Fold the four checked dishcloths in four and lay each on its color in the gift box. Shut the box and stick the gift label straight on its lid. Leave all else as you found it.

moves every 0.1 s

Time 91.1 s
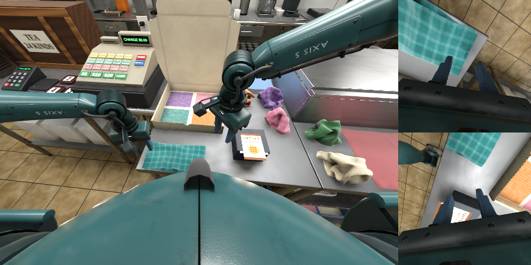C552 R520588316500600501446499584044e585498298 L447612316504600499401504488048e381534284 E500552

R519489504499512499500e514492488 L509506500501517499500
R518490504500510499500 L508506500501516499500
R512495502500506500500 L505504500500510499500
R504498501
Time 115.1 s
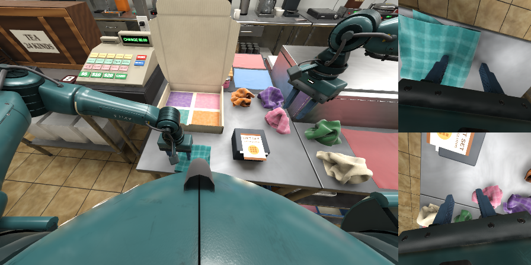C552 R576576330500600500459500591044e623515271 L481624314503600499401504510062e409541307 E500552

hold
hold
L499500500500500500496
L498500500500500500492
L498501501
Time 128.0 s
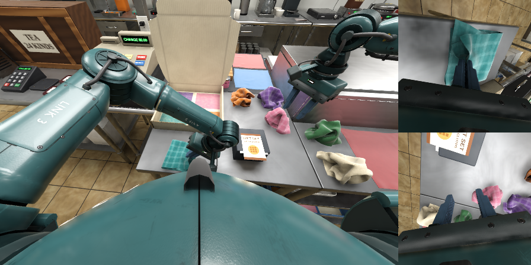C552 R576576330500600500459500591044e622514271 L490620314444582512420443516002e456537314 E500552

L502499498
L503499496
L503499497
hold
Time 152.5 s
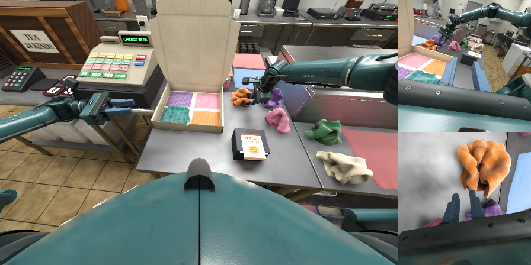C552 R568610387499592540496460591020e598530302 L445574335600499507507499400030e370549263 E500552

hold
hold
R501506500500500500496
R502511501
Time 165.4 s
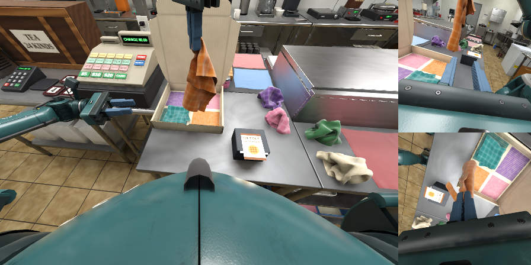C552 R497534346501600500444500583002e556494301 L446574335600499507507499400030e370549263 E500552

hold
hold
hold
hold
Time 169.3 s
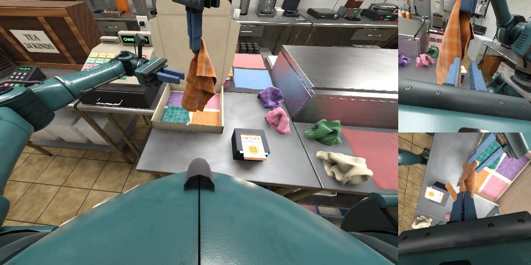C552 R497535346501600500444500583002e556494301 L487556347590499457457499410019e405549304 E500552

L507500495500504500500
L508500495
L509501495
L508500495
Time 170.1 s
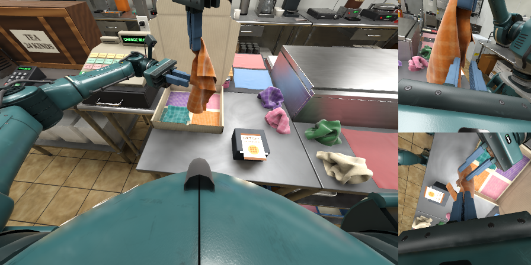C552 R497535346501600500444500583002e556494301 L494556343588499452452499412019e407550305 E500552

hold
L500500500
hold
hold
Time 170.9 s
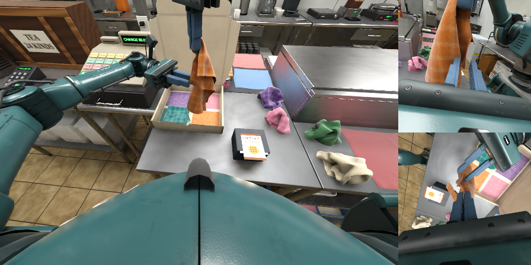C552 R497535346501600500444500583002e556494301 L495556343588499452452499412019e407550305 E500552

hold
hold
hold
hold
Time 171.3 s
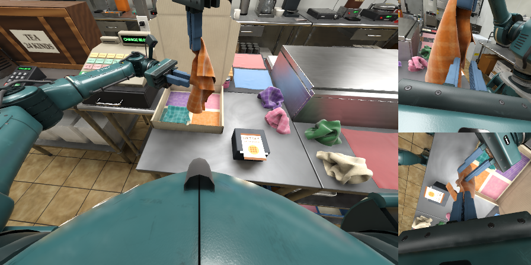C552 R497535346501600500444500583002e556494301 L495556343588499452452499412019e407550305 E500552

L502500499500500500494
L503501497
L504501496
L504501497
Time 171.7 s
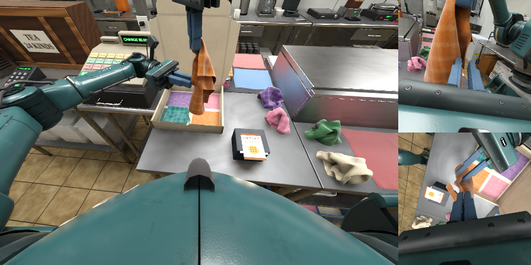C552 R497535346501600500444500583002e556494301 L496556342588499452452499412013e407550305 E500552

L503500497
L503500497
hold
hold
hold
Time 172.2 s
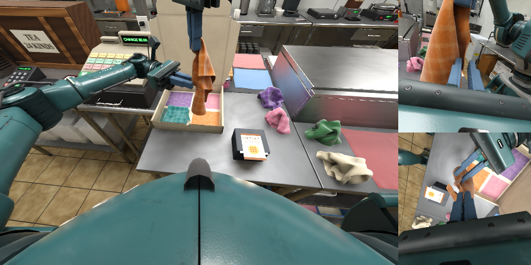C552 R497535346501600500444500583002e556494301 L497557341588499452452499412013e407550305 E500552

hold
L500500500500500500487
hold
hold
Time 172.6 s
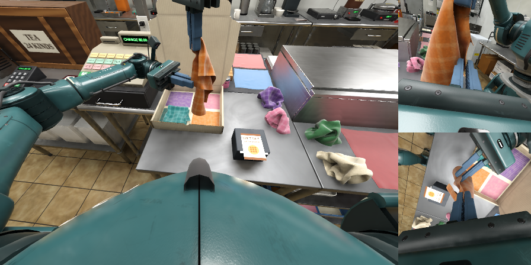C552 R497535346501600500444500583002e556494301 L497557341588499452452499412002e407550305 E500552

hold
hold
hold
hold
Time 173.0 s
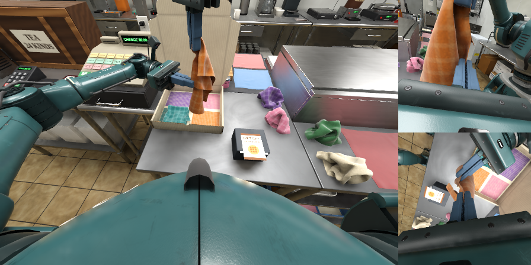C552 R497535346501600500444500583002e556494301 L497557341588499452452499412002e407550305 E500552

hold
hold
hold
hold
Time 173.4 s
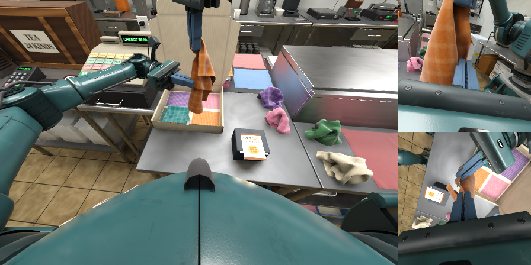C552 R497535346501600500444500583002e556494301 L497557341588499452452499412002e407550305 E500552

hold
hold
hold
hold
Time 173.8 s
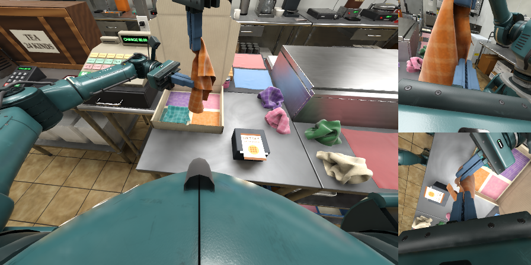C552 R497535346501600500444500583002e556494301 L497557341588499452452499412002e407550305 E500552

hold
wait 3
R502499499500504500500 L496492501502498506500
R505498499500508500500 L492483503504496511500
R506497498500510500500 L491479503505495512500
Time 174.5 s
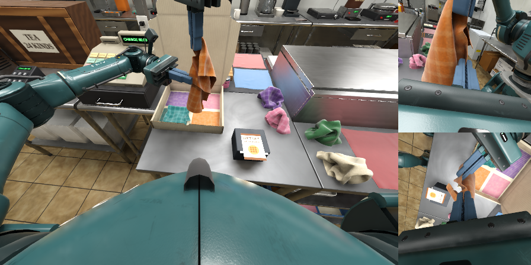C552 R498534346500600500449500586002e557493301 L495553342589508454454498411002e404546304 E500552

R505498498500510500500 L492480502505495512500
R505498499500509500500e502499500 L491480503505495513500e489469494
R505497499500509500500e504496497 L491481503505495513500
R505496499500510500500 L491480504505495512500
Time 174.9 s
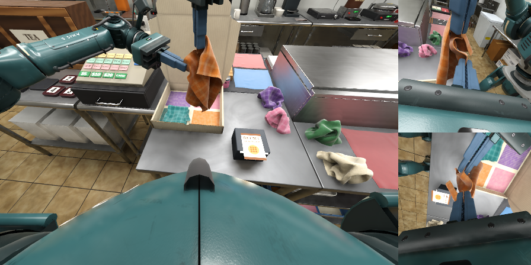C552 R501533345501600500462500592002e559492300 L491544343588528462462497408002e399533302 E500552

R504496498500510500500 L490480504505495512500
R504498498500509500500 L490481504505495513500
R504497499500509500500 L490480504505495513500
R505497499500510500500 L490480503505495513500
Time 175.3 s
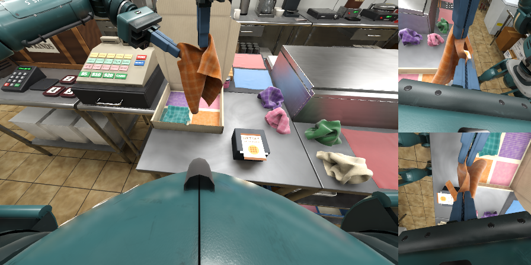C552 R502532344500600500475500597002e561491299 L487536344584547472469498405002e398522299 E500552

R505497499500510500500 L490482503505495512500
R503499499 L494488502503497507500
hold
hold
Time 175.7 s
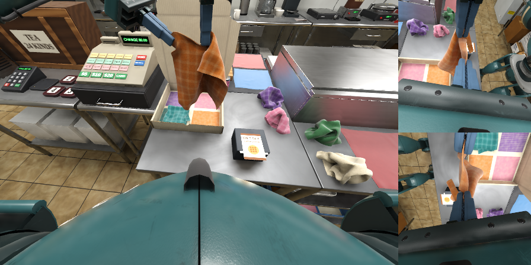C552 R504531344500600500484500599002e562490298 L484531345579557478474499404002e398516298 E500552

L499500500
hold
R501500500500500500534
hold
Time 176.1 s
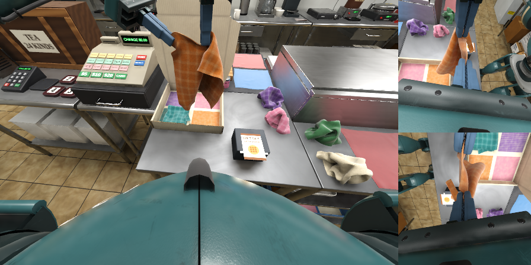C552 R504531344500600500484500599002e562490298 L484531345579557478474499404002e398516298 E500552

hold
hold
hold
hold
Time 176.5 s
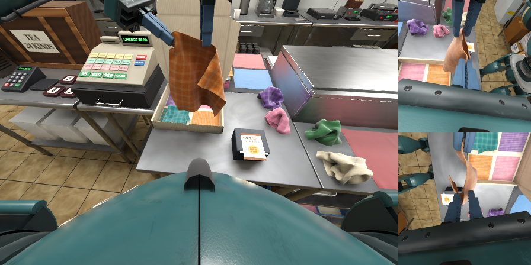C552 R504531344500600500484500599020e562490298 L484531345579557478473499404002e398516297 E500552

hold
hold
hold
hold
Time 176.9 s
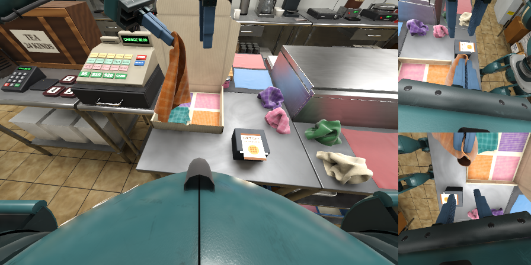C552 R504531344500600500484500599036e562490298 L484531345579557478473499404002e398516297 E500552

hold
R504504498500503504500 L498500501502501506500
R509508496500505508500 L496501501504501512500
R512510496500506510500 L497501500505501514500
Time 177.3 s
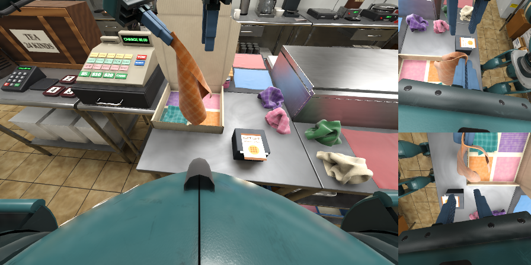C552 R506533343495600500487499599036e568491298 L483531345574564479472500404002e400513298 E500552

R511510496500506510500 L497500500505501514500
R510510496500505510500 L495500501505502514500
R511509496500505510500 L494500501504502514500e513481499
R511509497500506511500 L495500501504501514500
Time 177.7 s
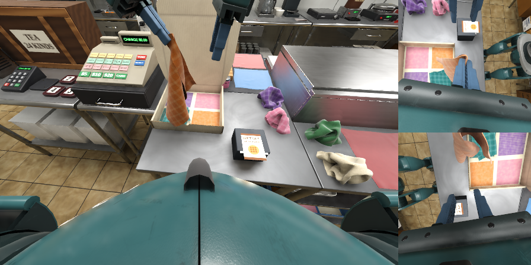C552 R510537341480598502496497600036e582494296 L481531346558579482470500405002e405506298 E500552

R511509497500506511500 L495499501505501514500
R511509497500505510500 L495500501505501514500
R511509496500505510500 L495500501504501514500
R511509496500506510500 L495500501504501514500
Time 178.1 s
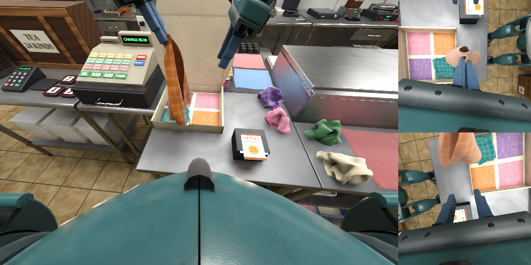C552 R515541340464593505505497600036e595499293 L479531346540591487469500405002e410500297 E500552

R511509496500506510500 L495499501505502513500
R511509496500505510500e525511487 L494498501505502513500
R512509497500505510500 L494498501504501514500
R512508497500506510500 L495498501504501514500
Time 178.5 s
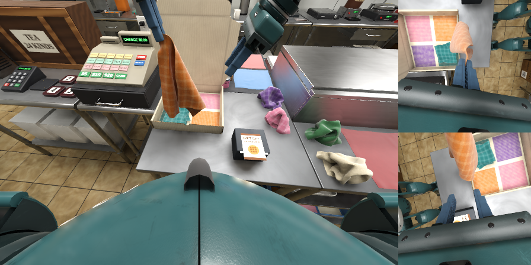C552 R520545338451587508514498599036e606505287 L477530347521598493466500406002e416495297 E500552

R510509497500505510492 L495499502505501514500
R505511497501503511500 L495500503506503513500
R500514498502502512500 L496500503507505512500
R498514499502501512500 L497500503508505512500
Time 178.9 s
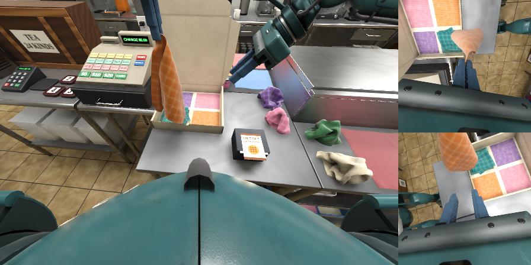C552 R523550337438577513520499598028e614513282 L475530348501600501462502408002e421491296 E500552

R498514500503500512500 L498499502508505512500
R498514500503500512500 L497499503508505511500e509490494
R498514499502501513500 L497499504507505511500
R498514499502501513500 L498499503507506512500
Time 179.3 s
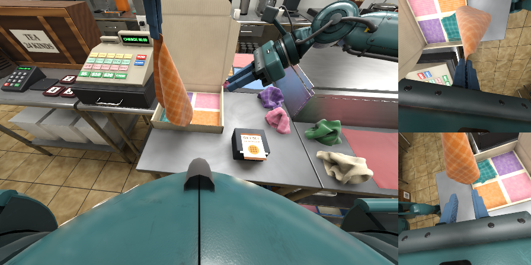C552 R522555337427566516520499598028e620522279 L474529349487598512455505411002e425487294 E500552

R498514500503501512500 L498499503508506512500
R498513500503500512500 L498499504508505511500
R497513499503500513500 L498498504508505511500
R498513499503501513500 L498498503508506512500
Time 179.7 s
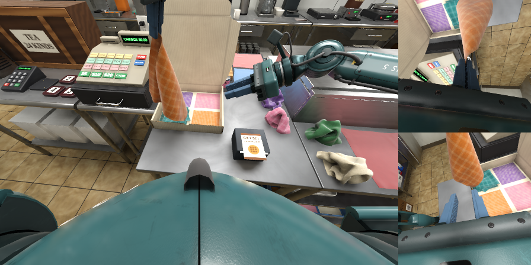C552 R521562337414548519521499598028e623531276 L473529351469591527446507416002e429484292 E500552

R499514499502501512500 L498498503507505512500
R499514499502500512500 L498498503507505511500
R499514500503500513500 L498499503508505511500
R499513499503501513500 L498498503508505512500
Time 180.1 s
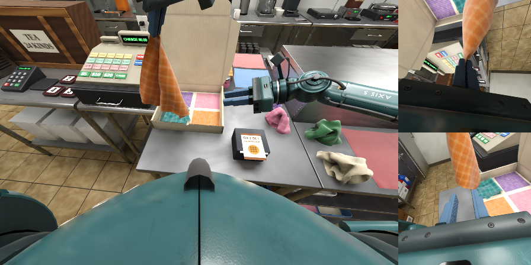C552 R520567336408533521522499598028e625543273 L472528352458583538440506420002e432481290 E500552

R499514499503501512500 L499497503507505512500
R499514499503501512500 L499497503507506512500
R498514499503501512500 L498497504508506511500
R499514499503500512500 L498497503508505511500e509493493
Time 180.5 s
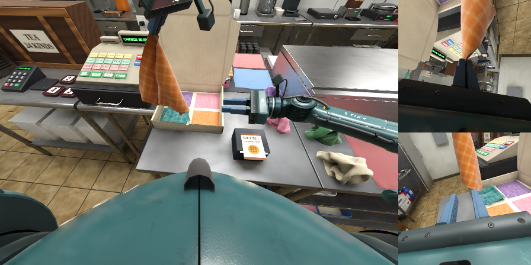C552 R520574336404512524524499597028e624555270 L471527353447567552432503427002e435479288 E500552

R500513500502500512500 L499497503507505511500
R500507500501501508500 L500498502504503507500
R500502500
hold
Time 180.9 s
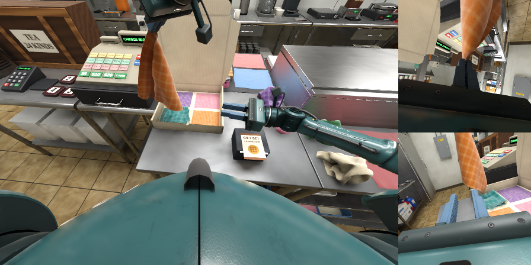C552 R520577336403500525525500597028e622563268 L471526354443558559428501430002e437477287 E500552

hold
hold
hold
hold
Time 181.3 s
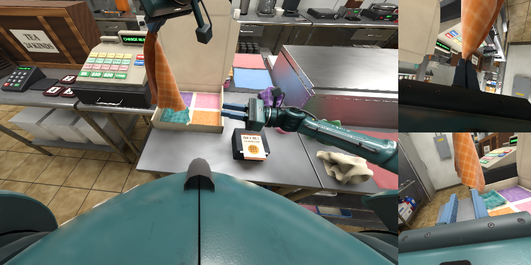C552 R520578336403500525525500597028e622563268 L471526354443558559428501430002e437477287 E500552

hold
hold
hold
hold
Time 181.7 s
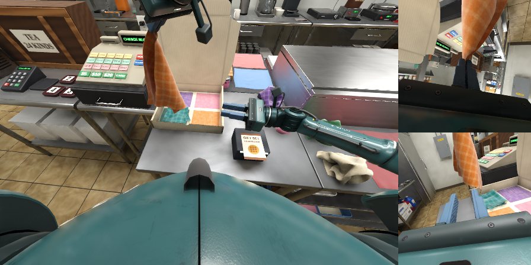C552 R520578336403501525525500597028e622563268 L471526354443558559429501430002e437477287 E500552

hold
hold
hold
hold
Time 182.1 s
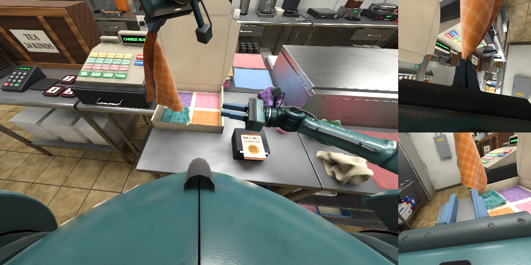C552 R520577336403501525525500597028e623563268 L471526354443558559429501430002e437477287 E500552

hold
hold
hold
hold
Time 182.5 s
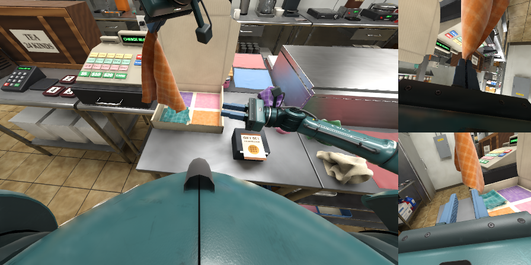C552 R520577336403501525525500597028e623563268 L471526354443558559429501430002e437477287 E500552

hold
hold
hold
hold
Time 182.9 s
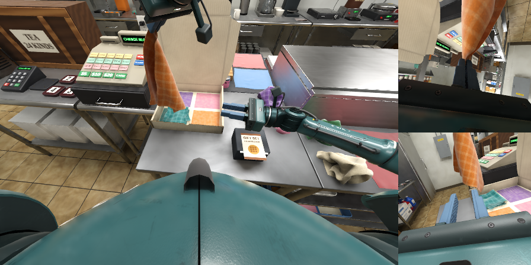C552 R520577336403501525525500597028e623563268 L471526354443558559429501430002e437477287 E500552

hold
hold
hold
hold
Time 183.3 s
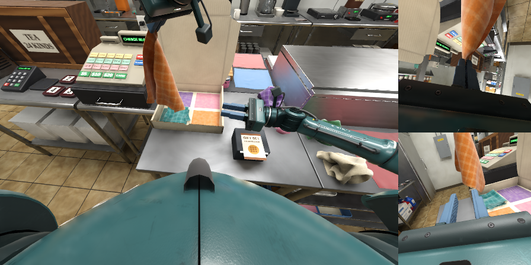C552 R520577336403501525525500597028e623563268 L471526354443558559429501430002e437477287 E500552

hold
hold
hold
hold
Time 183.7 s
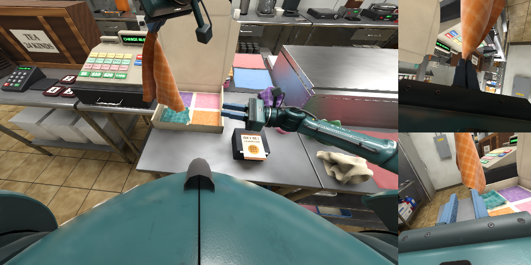C552 R520577336403501525525500597028e623563268 L471526354443558559428501430002e437477287 E500552

hold
hold
hold
hold
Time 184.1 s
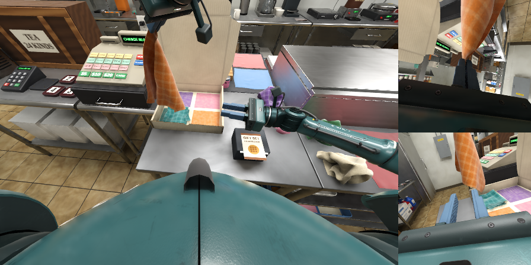C552 R520577336403501525525500597028e623563268 L471526354443558559429501430002e437477287 E500552

hold
hold
hold
hold
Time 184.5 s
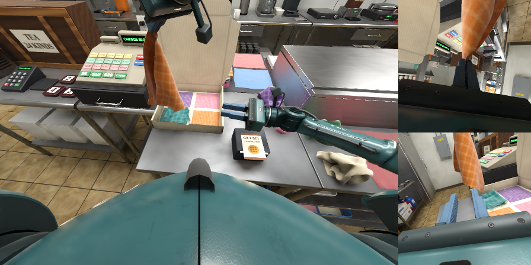C552 R520577336403501525525500597028e623563268 L471526354443558559429501430002e437477287 E500552

hold
hold
hold
hold
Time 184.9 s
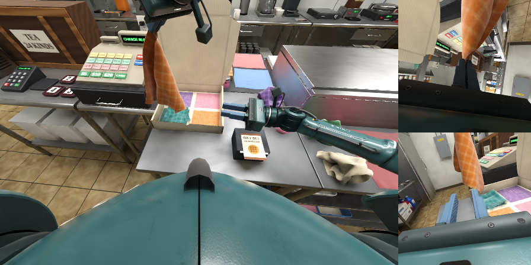C552 R520577336403501525525500597028e623563268 L471526354443558559429501430002e437477287 E500552

hold
hold
hold
hold
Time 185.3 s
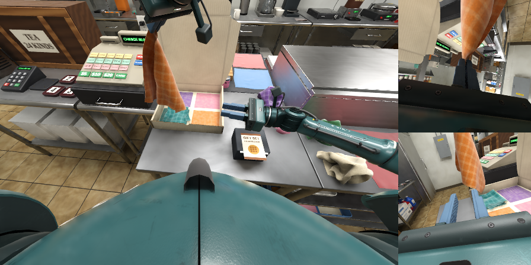C552 R520577336403501525525500597028e623563268 L471526354443558559429501430002e437477287 E500552

hold
hold
hold
hold
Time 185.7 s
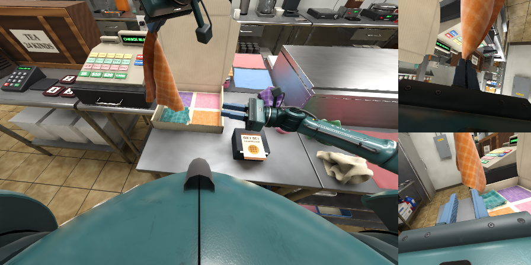C552 R520577336403501525525500597028e623563268 L471526354443558559429501430002e437477287 E500552

hold
hold
hold
hold
